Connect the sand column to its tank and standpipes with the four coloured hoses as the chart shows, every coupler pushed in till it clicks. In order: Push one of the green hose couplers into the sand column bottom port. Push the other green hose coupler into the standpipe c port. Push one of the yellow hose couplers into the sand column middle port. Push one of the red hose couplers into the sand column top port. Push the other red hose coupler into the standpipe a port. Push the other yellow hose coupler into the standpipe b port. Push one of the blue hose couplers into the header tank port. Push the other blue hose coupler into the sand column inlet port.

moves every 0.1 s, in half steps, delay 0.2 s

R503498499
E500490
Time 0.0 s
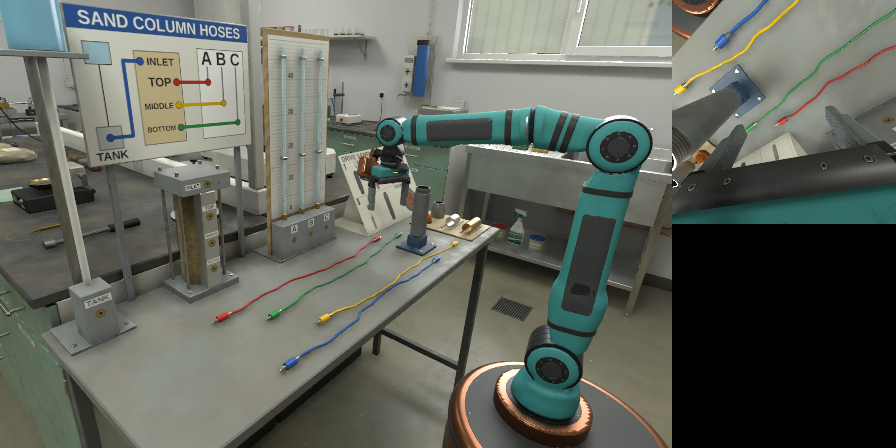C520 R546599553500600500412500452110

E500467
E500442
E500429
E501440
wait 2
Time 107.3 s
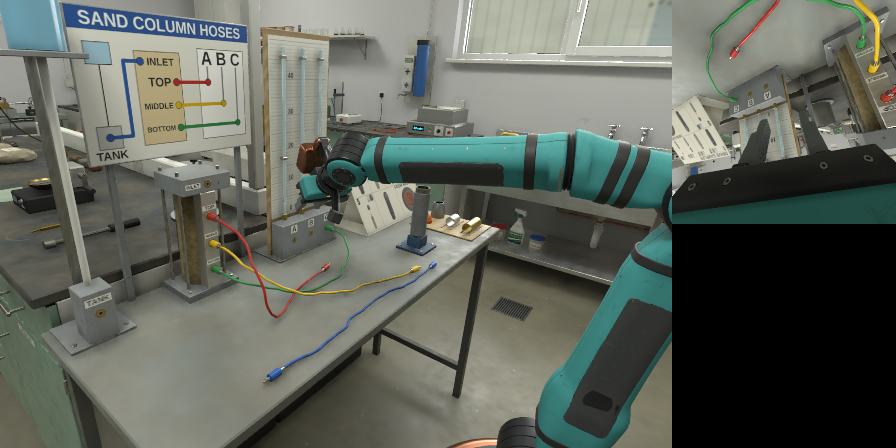C520 R488579486460564566414499449040

R510500503
R504498500500502500500
hold
R503498499
hold
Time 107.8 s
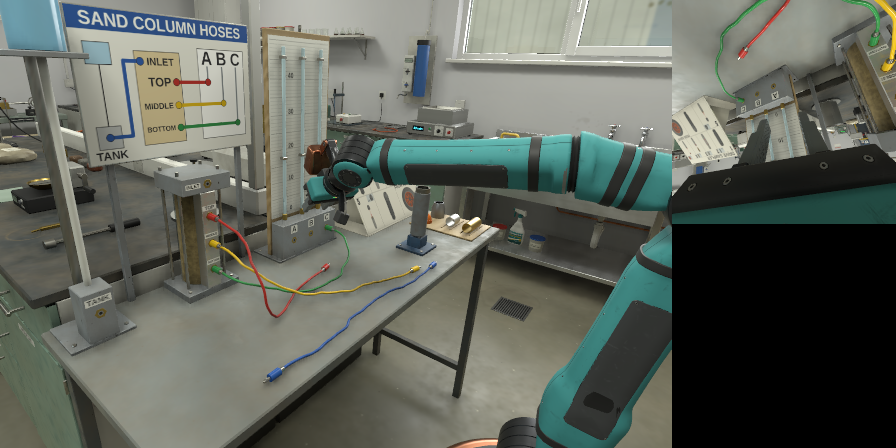C520 R491579488462564566413499450040

hold
R506498506500504500500
R510498515500510500500
R515500527500520500500
R520504538500526500500
R525508547500534500500
R529514551500538500500
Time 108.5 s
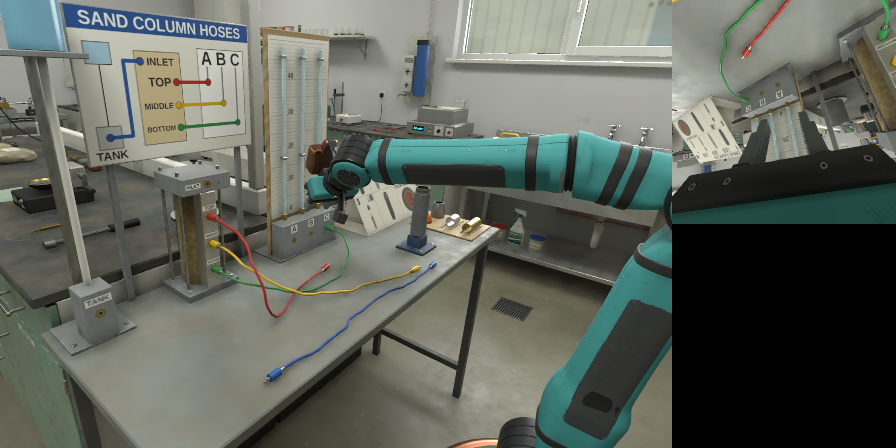C520 R492579490466565568410499456040

R528518553501540498500
R528524553503542499500
R525528549502542499500
R523534547502542500500
R520534543500542500500
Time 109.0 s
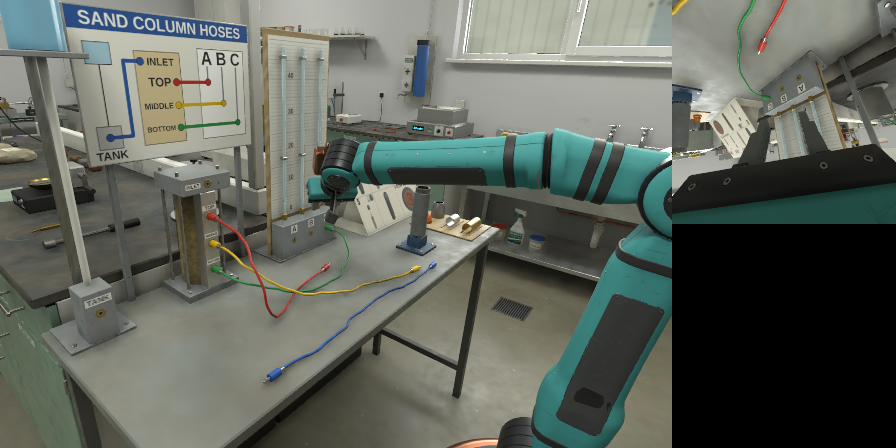C520 R497584501485565575402499481040

R517538541500542500500
R513540535500542500500
R509544532500542498500
R507550530500544500500
R504558528500544498500
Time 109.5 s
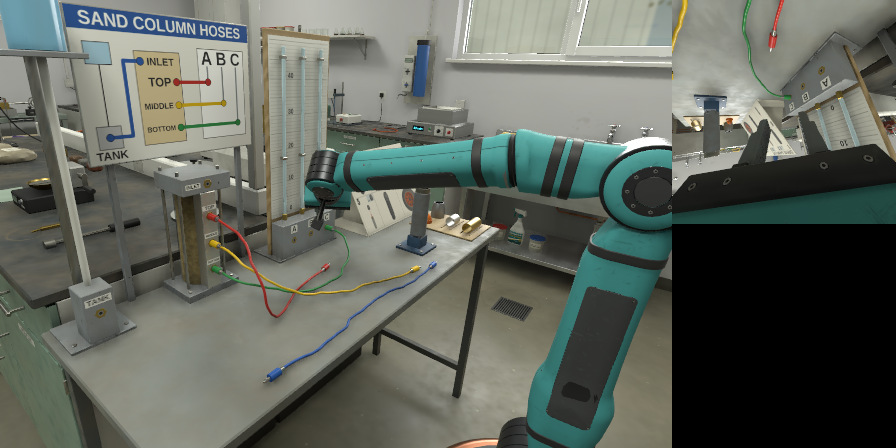C520 R500590508503565576400499505040

R504568528500544500500
R503578526500542500500
R502588524500542500500
R500594521499542498500
R496594518499540498500
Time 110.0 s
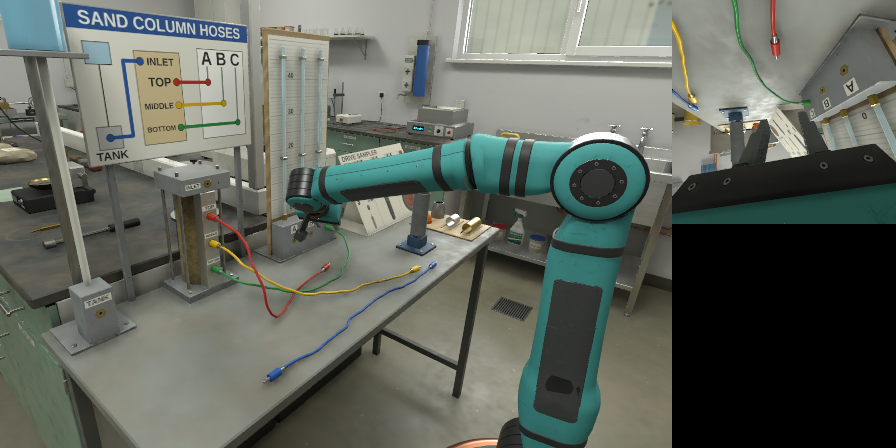C520 R500602514524565572405499533040

R496588515500536500500
R496574511500530500500
R499558507500522500500
R499536503500514500500
hold
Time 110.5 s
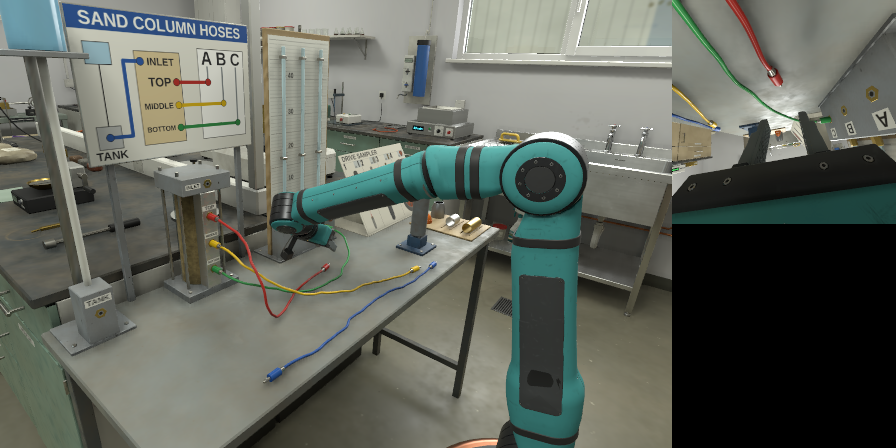C520 R499619517541565564416499554040

hold
hold
hold
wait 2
R500506497500500500496
R501516494
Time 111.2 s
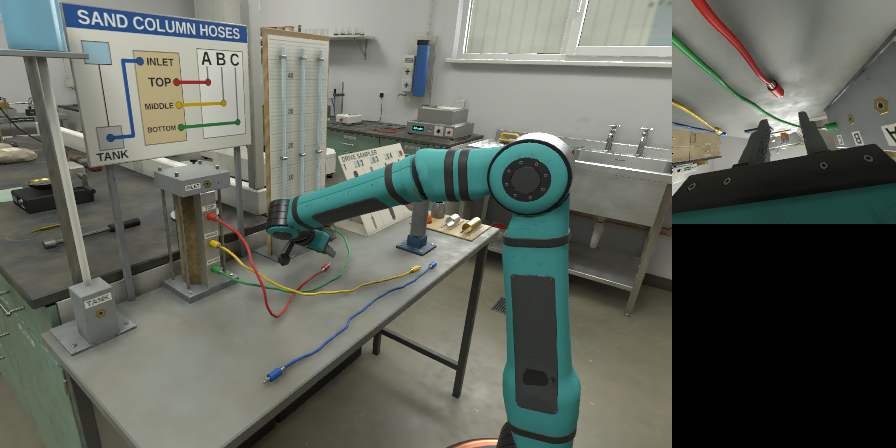C520 R499623517544565562418499558040

R500524493
R500526493500498500500
R500530493
R500534493
R501534494500498500500
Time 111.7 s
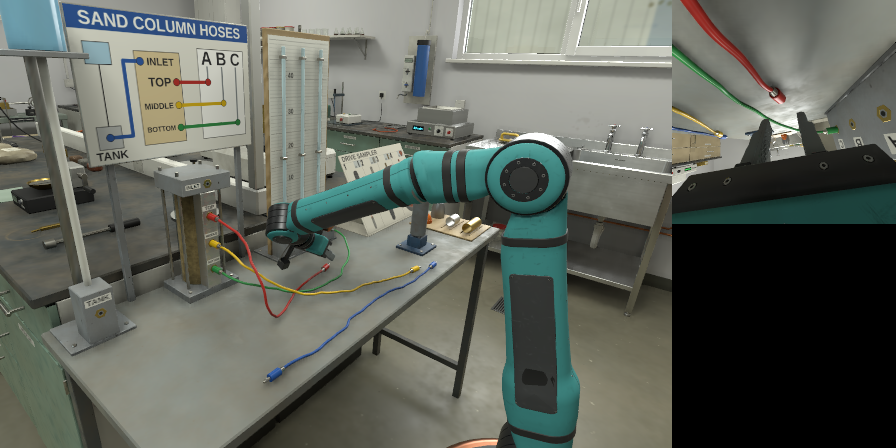C520 R499626517544565562418499558036

R500532497
R502526499
R502522499
R502518499
R502512499
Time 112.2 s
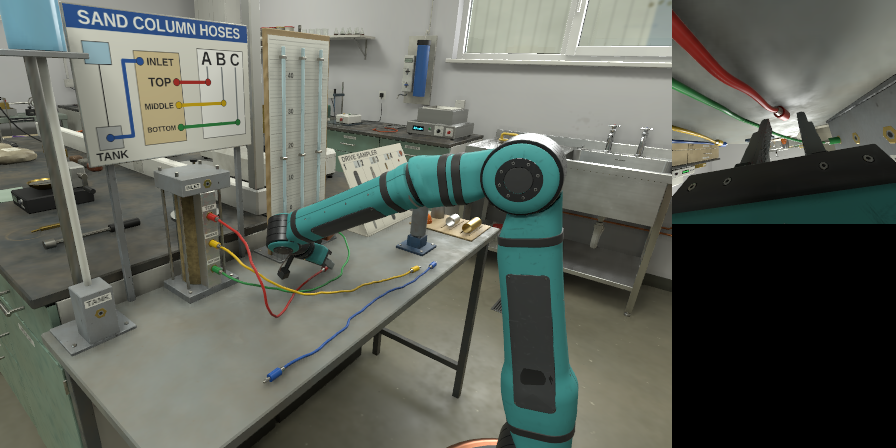C520 R499632516543565563418500557036

R502508499
hold
hold
R502502499500500500464
hold
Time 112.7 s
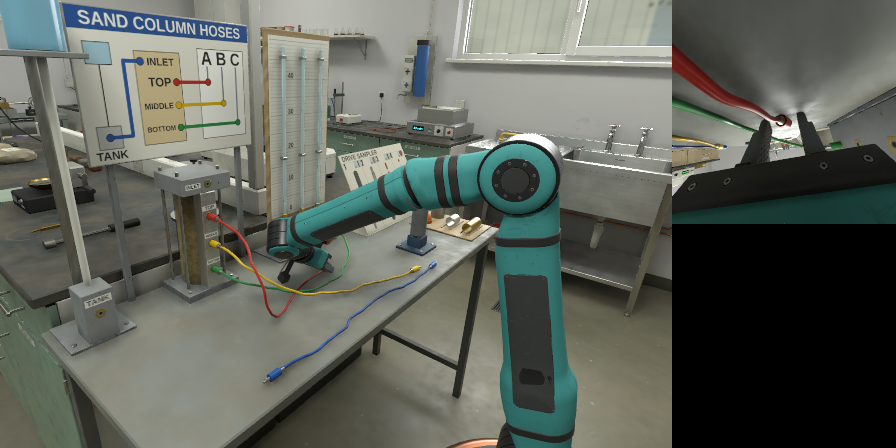C520 R499635516543564563418500557036

hold
hold
hold
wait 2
R501498502
R501494502
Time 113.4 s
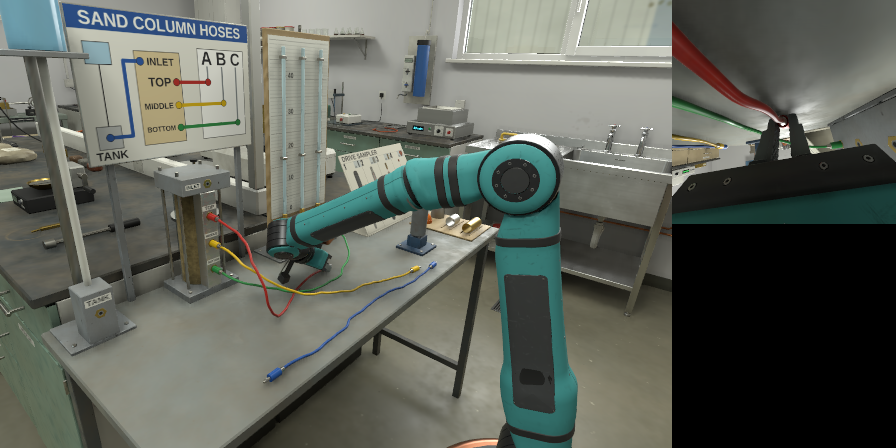C520 R499635515543564563418500557014

R501490502
R503482501
R502476499
R502472499
R500472500500496500500
R500470500500492500500
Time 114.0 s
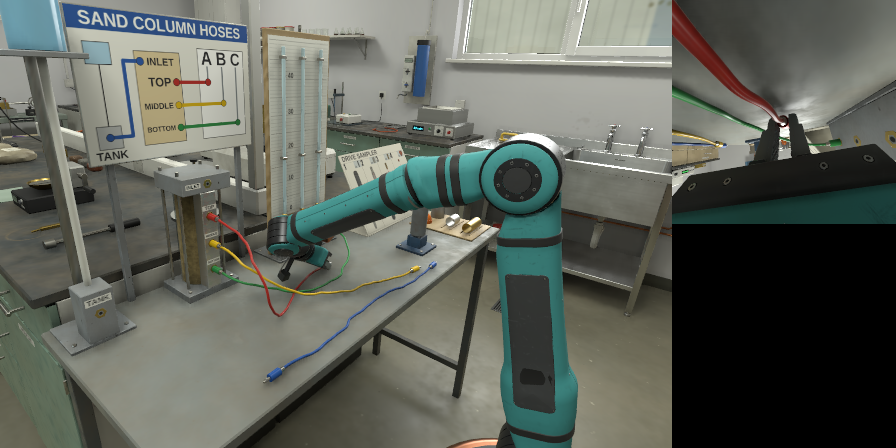C520 R499632516543565563418500557014

R498462501500486500500
R497452502501480502500
R495448503501474502500
R493450504501470502500
R494460506500468500500
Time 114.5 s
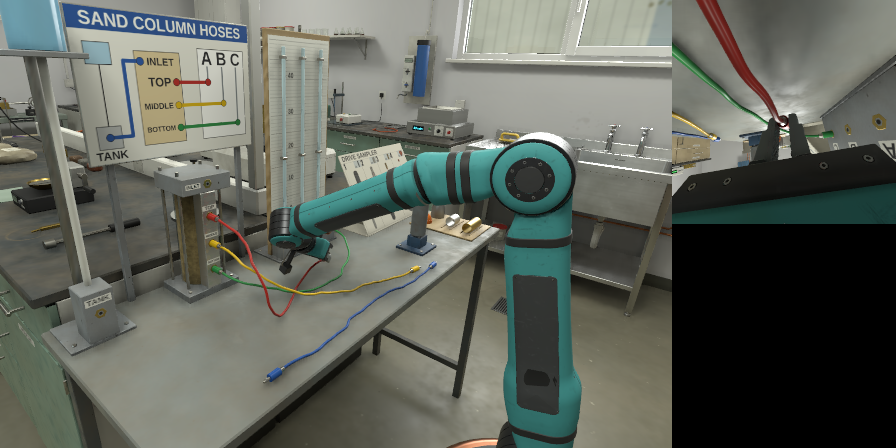C520 R498626516538565566414500551014

R494474505500468500500
R494484505500468500500
R493490505501466502500
R492492503501466502500
R495494504501466502500
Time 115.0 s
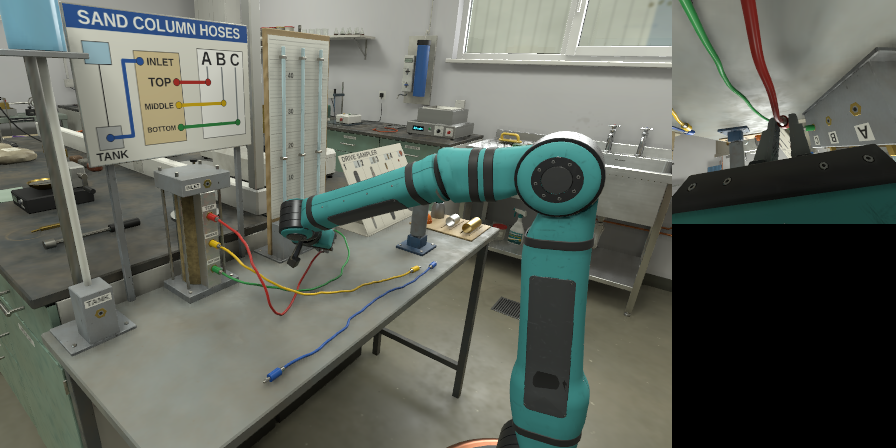C520 R497620517525565572405500532014

R495494503500466500500
R495494503500466500500
R496494503500468500500
R496494503500468500500
R496496502500468502500
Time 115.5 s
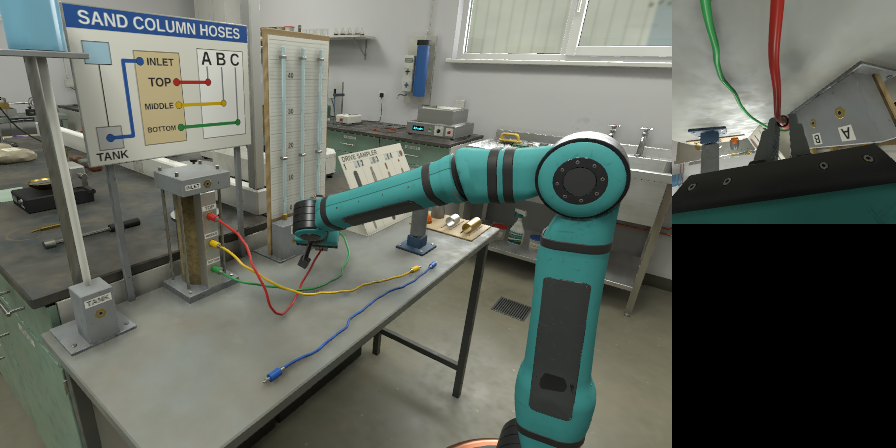C520 R495620518507565576400500509014

R494496502500466502500
R494496502500466502500
R494496504500466500500
R494496503502466500500
R493496505502466500500
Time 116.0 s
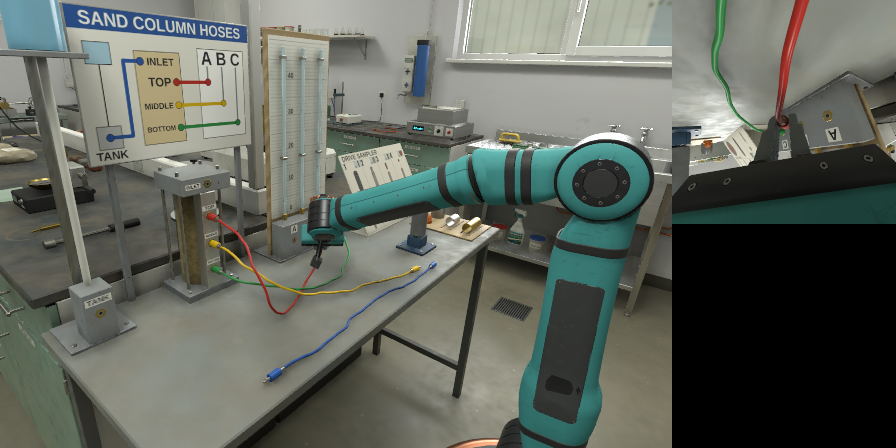C520 R494619519492565576401500490014

R495496505502468500500
R493496505500468502500
R492498506499468502500
R492498506499466502500
R489498507500466500500
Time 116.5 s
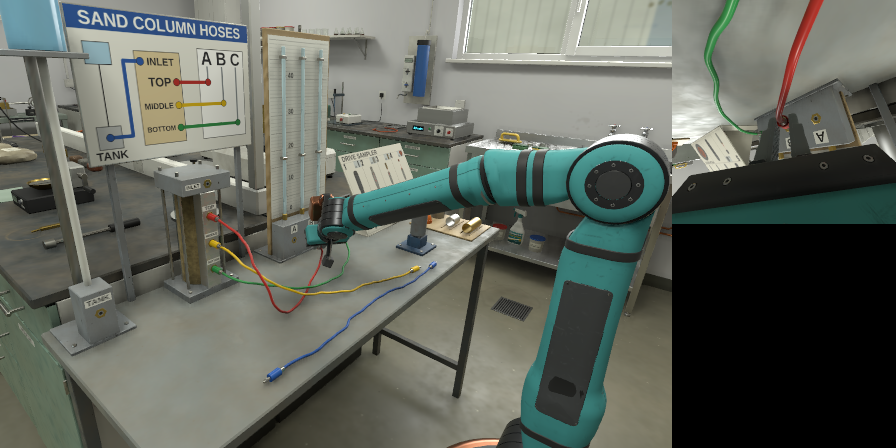C520 R493619520476564573405500469014

R488498508500466500500
R485500509500468500500
R484500510500468500500
R484502512500468500500
R483502513502466501500
